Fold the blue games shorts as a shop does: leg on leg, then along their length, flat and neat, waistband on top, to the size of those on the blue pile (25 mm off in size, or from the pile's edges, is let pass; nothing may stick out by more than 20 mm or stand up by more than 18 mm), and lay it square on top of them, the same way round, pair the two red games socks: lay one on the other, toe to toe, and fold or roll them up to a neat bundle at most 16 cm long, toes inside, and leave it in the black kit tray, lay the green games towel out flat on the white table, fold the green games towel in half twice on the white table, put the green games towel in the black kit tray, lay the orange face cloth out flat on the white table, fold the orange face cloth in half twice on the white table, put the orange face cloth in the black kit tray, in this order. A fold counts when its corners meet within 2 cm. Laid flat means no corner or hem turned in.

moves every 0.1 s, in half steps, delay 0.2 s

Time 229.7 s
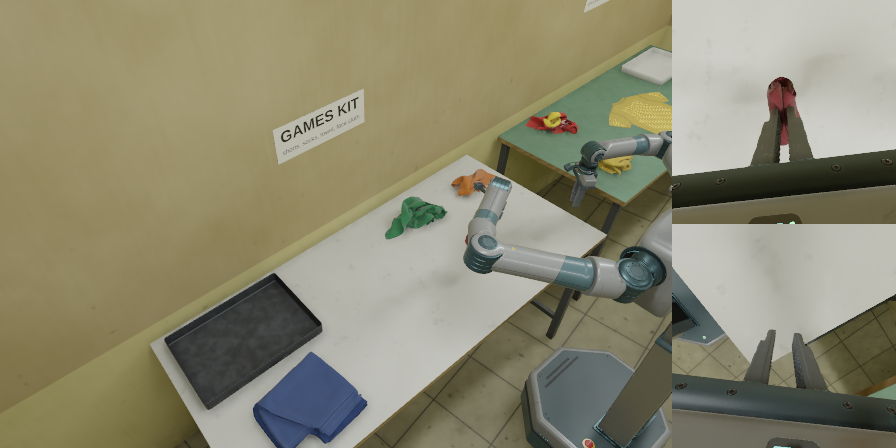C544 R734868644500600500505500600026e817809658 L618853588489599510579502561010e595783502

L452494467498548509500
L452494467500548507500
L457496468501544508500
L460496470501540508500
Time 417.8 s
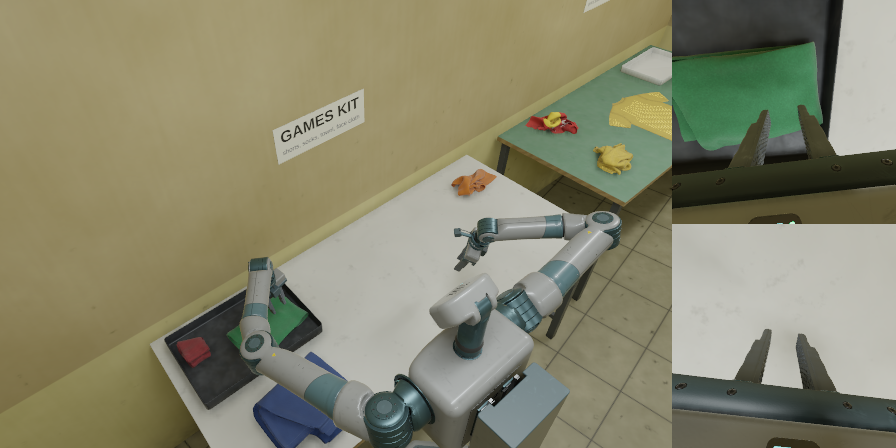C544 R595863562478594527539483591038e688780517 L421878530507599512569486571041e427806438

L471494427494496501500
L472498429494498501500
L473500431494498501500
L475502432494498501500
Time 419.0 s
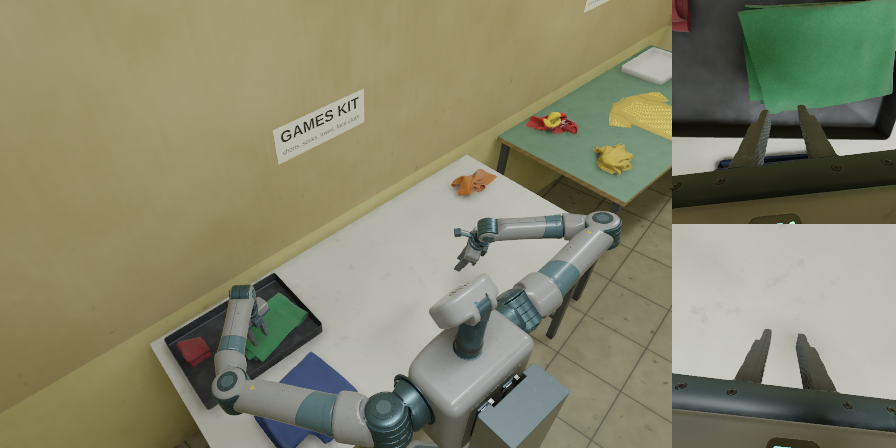C544 R595863562478594527539483591038e688780517 L407879497504600504566494575041e411806410

L497500490498500499500
hold
L500498497
hold
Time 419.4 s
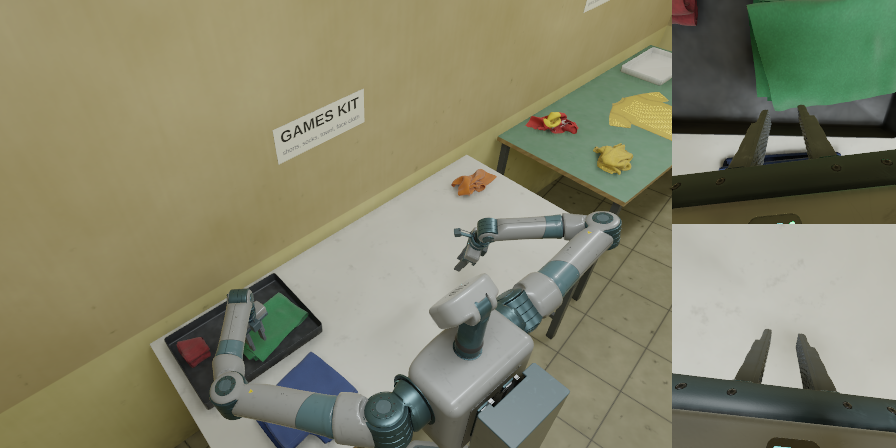C544 R595863562478594527539483591038e688780517 L406880494504600503565495575041e410806407

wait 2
L501504496
L503512492
L504524488502498501500
L505534484502496501500
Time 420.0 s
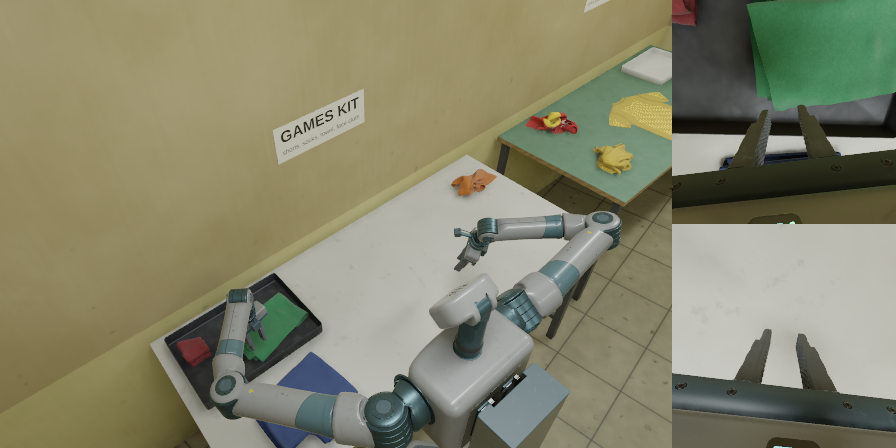C544 R595863562478594527539483591038e688780517 L406880494504600503565495575041e411806407

L506544482
L506552482502496501500
L504558485502496501500
L503558490
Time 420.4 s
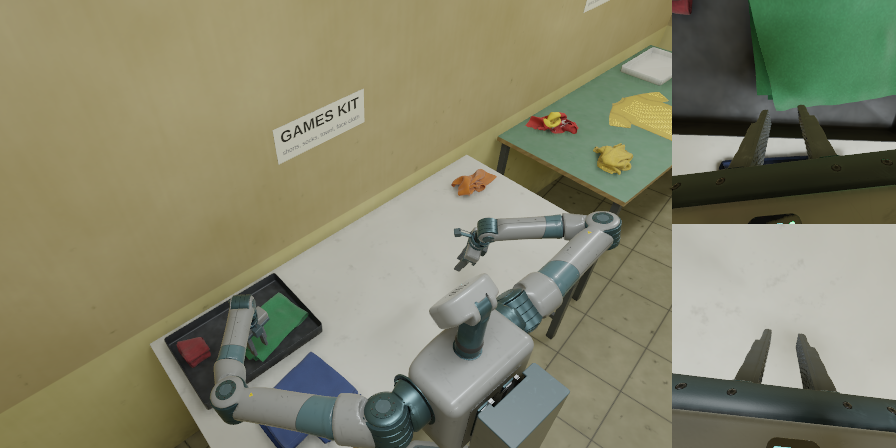C544 R595863562478594527539483591038e688780517 L407888491504600504564495577041e411810404

L503554492
L501548496
L501538496500498500500
L500526497
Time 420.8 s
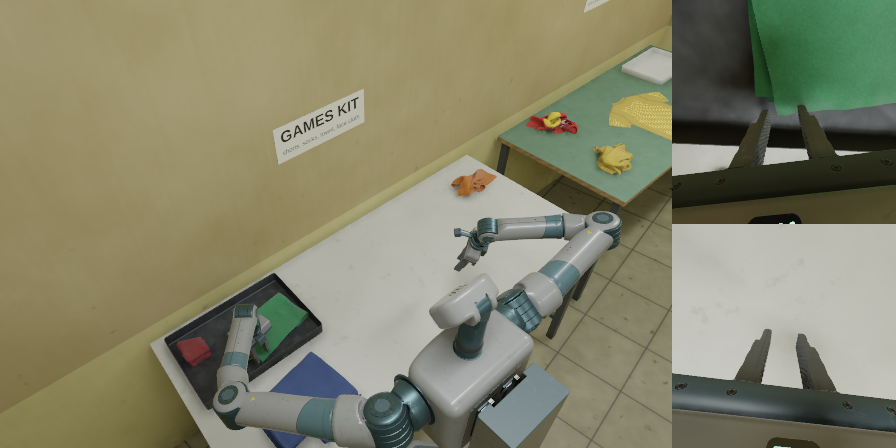C544 R595863562478594527539483591038e688780517 L408896490503600504563495577041e412814404

L500514497
hold
hold
L500504497
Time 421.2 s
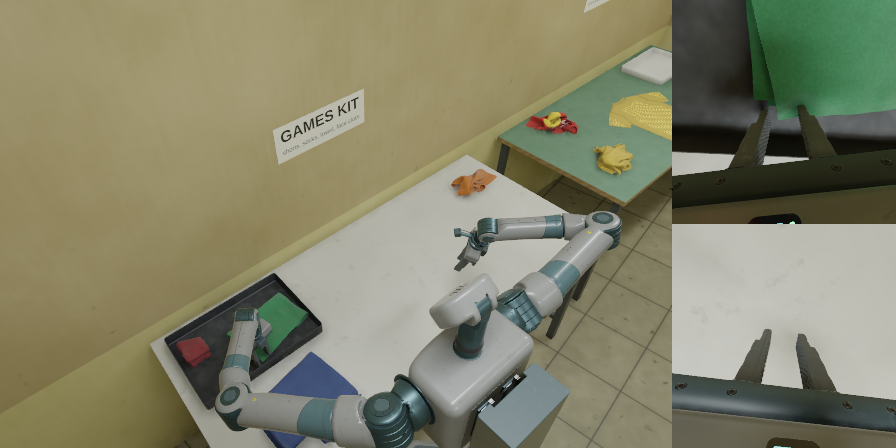C544 R595863562478594527539483591038e688780517 L408900490503600504562495578041e412817404

Le501496506
hold
hold
hold
hold
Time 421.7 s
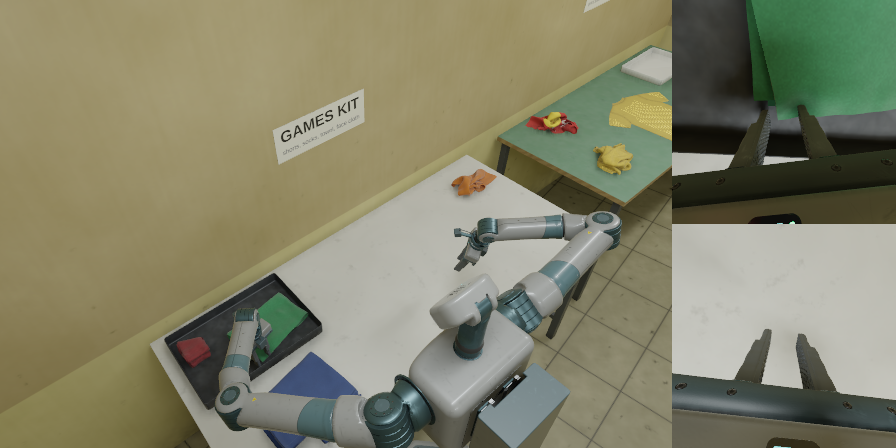C544 R595863562478594527539483591038e688781517 L408901490503600505562494578041e412816404

L501504498500500500497
L503504500
L504504501
L504504501498500499497
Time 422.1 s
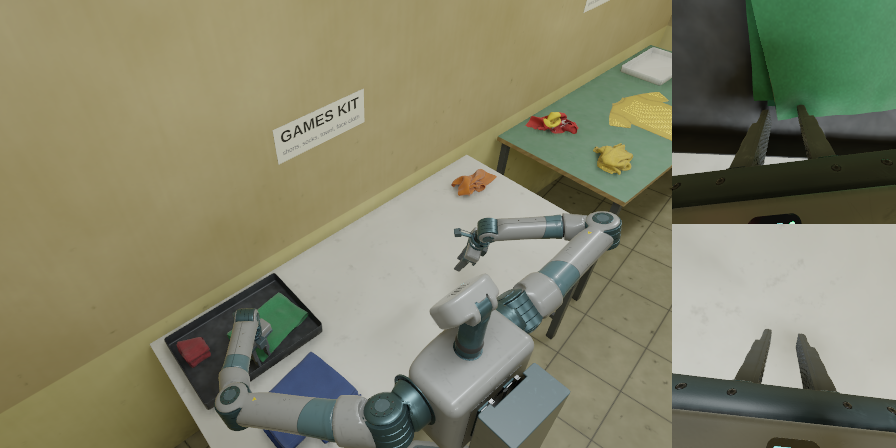C544 R595863562478594527539483591038e688781517 L408901491503600505562494578038e412816404

L504504501
L504504501498500499497
L506504502
L504504501499500502497
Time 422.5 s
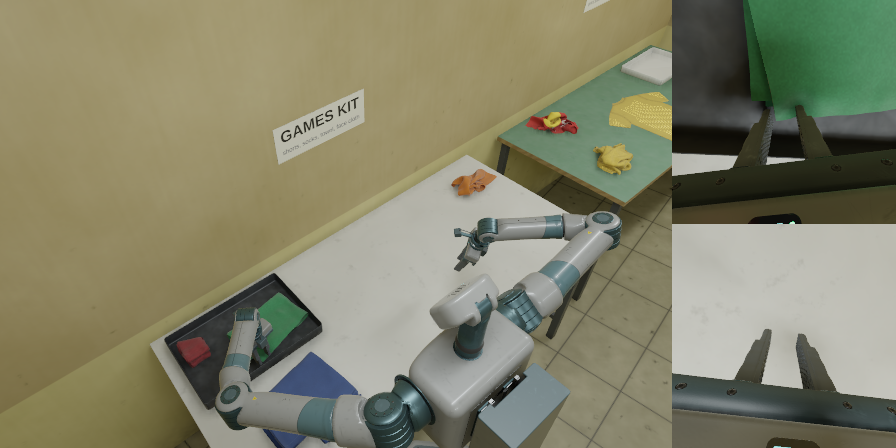C544 R595863562478594527539483591038e688781517 L408901491504600505562494578032e412816404

L506504502
L506504502500502500497
L506504502
L504504501498500499497
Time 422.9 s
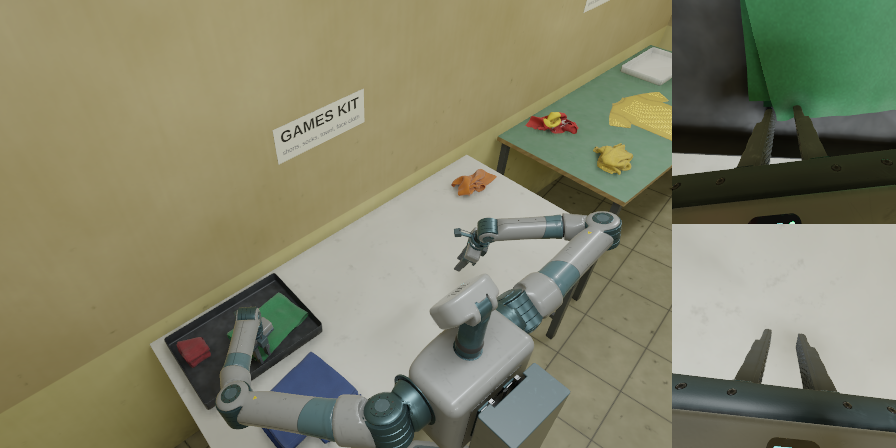C544 R595863562478594527539483591038e688781517 L409900492503600505562494578026e413816405

L506504502
L506504502498500499497
L506504502
L504504501500500500497
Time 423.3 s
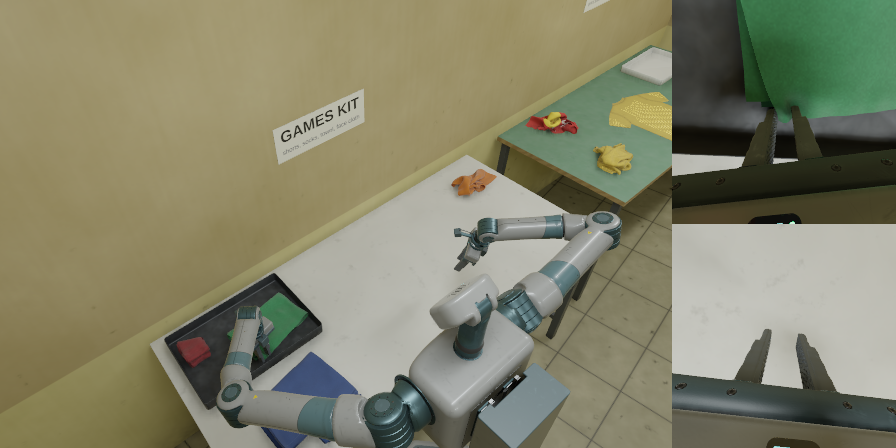C544 R595863562478594527539483591038e688781517 L410900493503600505562494578020e413816406

L504504501
L504504501500500500497
L505504504
L503504502498502499497
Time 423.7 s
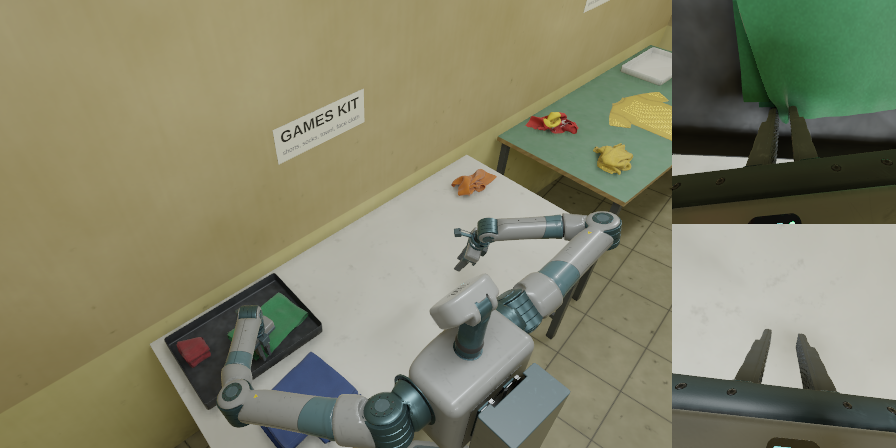C544 R595863562478594527539483591038e688781517 L410900493503600505562494578014e413817407

L504504501
hold
L501504498500500500500
hold
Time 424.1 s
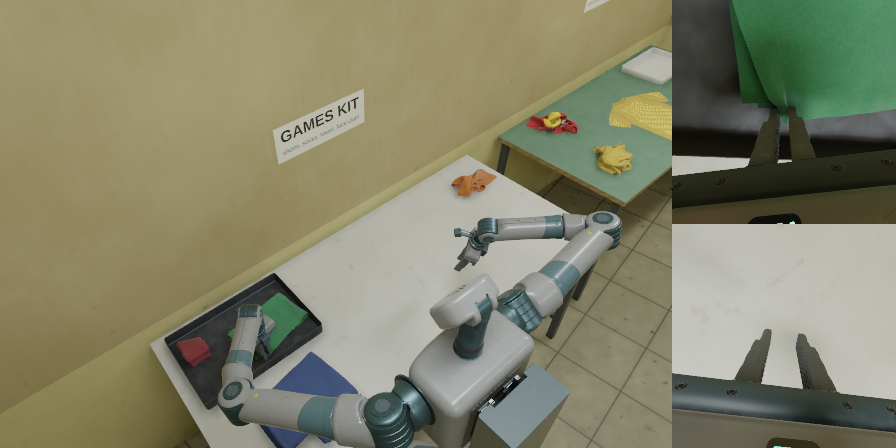C544 R595863562478594527539483591038e688781517 L410900494504600504563494578013e413817407

L502504497
hold
hold
L501504498500500500496
hold
L501504498500500500505
hold
hold
L503502500
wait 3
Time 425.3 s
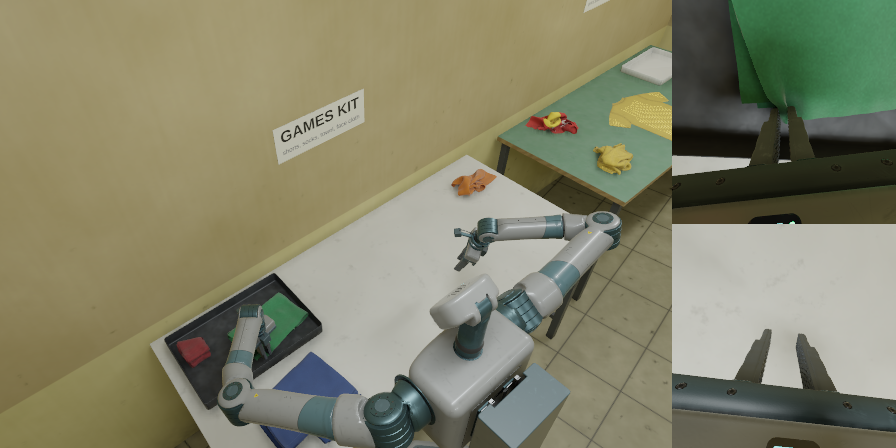C544 R595863562478594527539483591038e688781517 L411900494503600505562494578012e413817407

L502500497
L501498498
L501492498
L500486497
L498482499
L497478498501502498500
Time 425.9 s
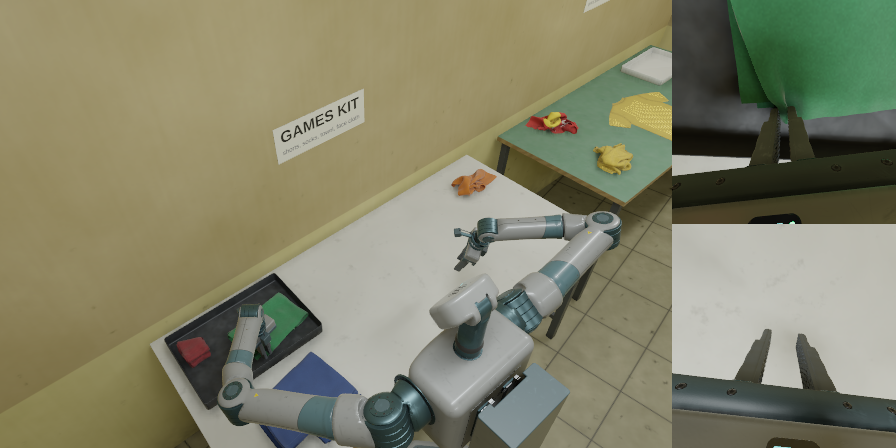C544 R595863562478594527539483591038e688781517 L411900495503600505562494578012e413816407

L496478499504502495500
L494478498507504495500
L493480499507504495500
L491482498507504495500
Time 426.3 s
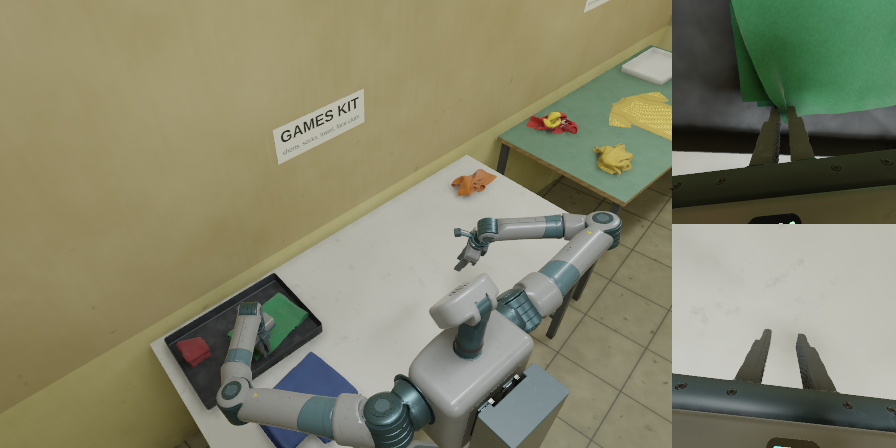C544 R595863562478594527539483591038e688780517 L411897495505600506563493577012e413815406

L493484499507502495500
L491486498505502497500
L494490498505502497500
L494492498
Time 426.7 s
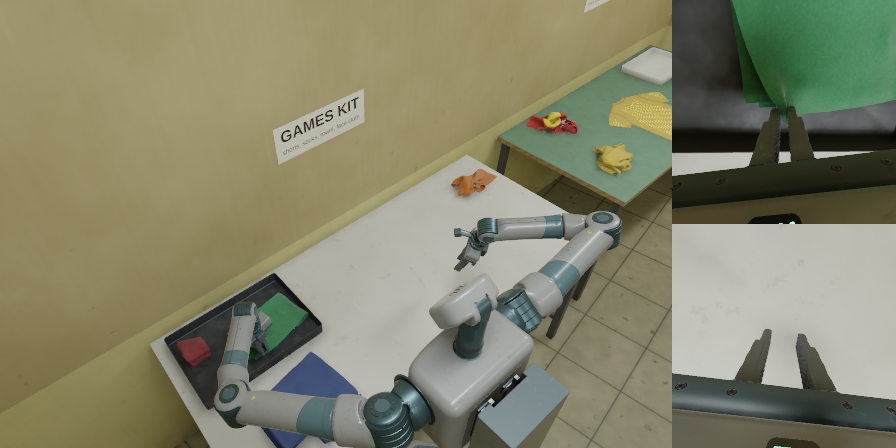C544 R595863562478594527539483591038e688780517 L409894495507599509564489576012e412814405

L497496498
hold
hold
hold
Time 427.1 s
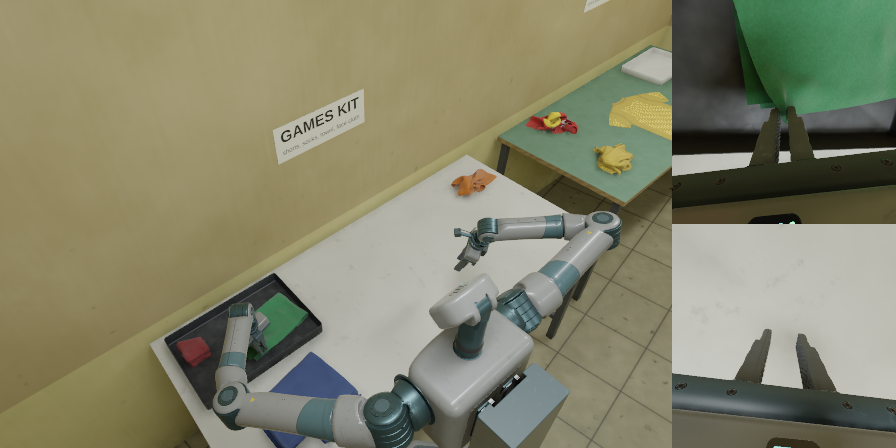C544 R595863562478594527539483591038e688780517 L408893495509599511565486575012e411814403

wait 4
L498498499
L496496499
L494494498500502500500
L490490497500504500500
L487490497500506500500
L484490495500506500500
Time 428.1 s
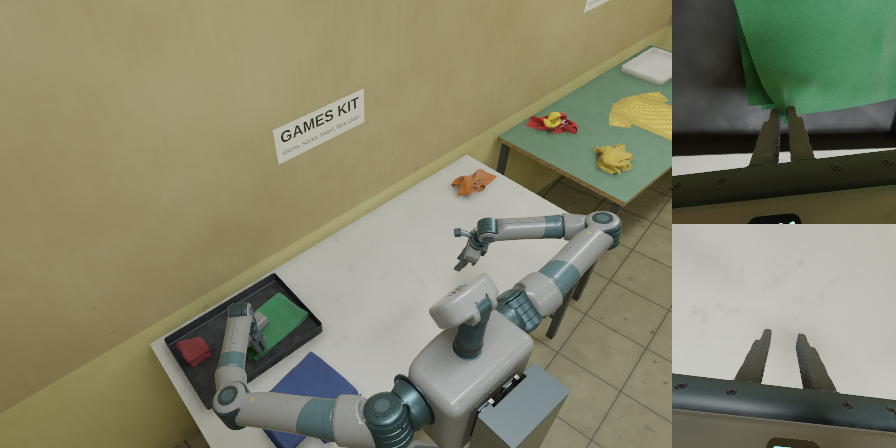C544 R595863562478594527539483591038e688780517 L407892495509599511566486574012e411814403

L484494495498506499500
L481496495498506499500
L482498496500506500500
L482500496
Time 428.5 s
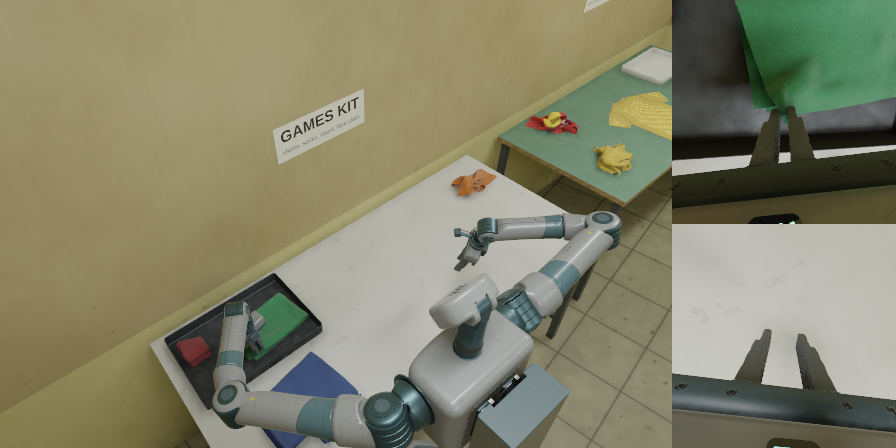C544 R595863562478594527539483591038e688780517 L405891495510599510568486572012e411813404

L482504496502504501500
L482506496502506501500
L484508498
L487510497500504500500
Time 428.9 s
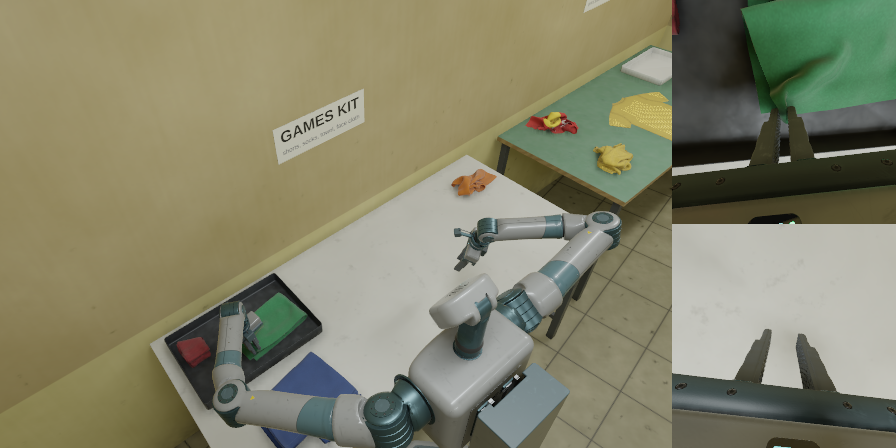C544 R595863562478594527539483591038e688780517 L402892495510599510570486570012e412813405

L490508497500504500500
L492506497
L497502498502502501497
hold
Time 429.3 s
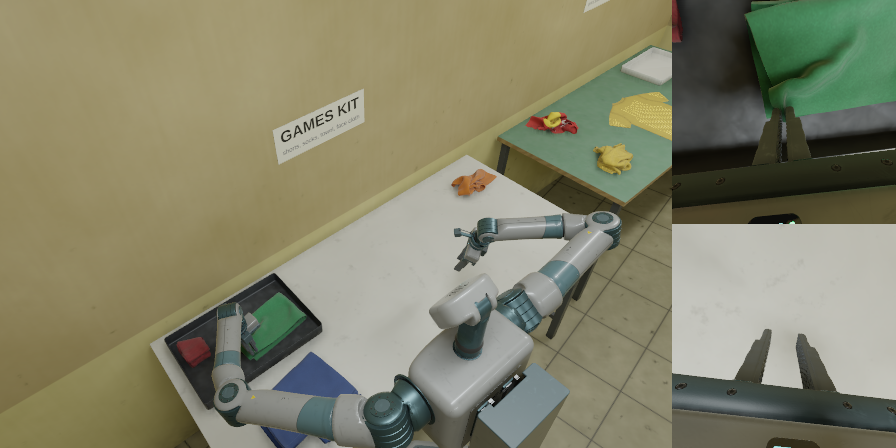C544 R595863562478594527539483591038e688780517 L399893494510599510572486568008e412814405

hold
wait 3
L501500498
L501502498
L501504498
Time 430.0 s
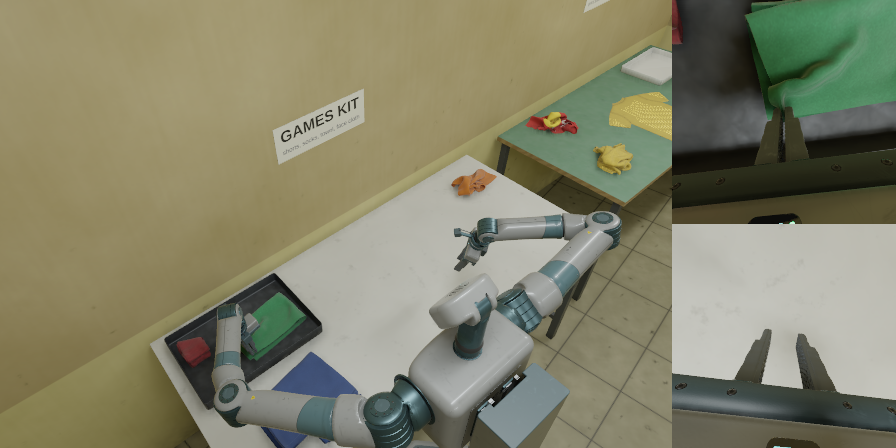C544 R595863562478594527539483591038e688780517 L399894494510599510572486568004e412814405

L501506498
L501506498
L501504498
hold
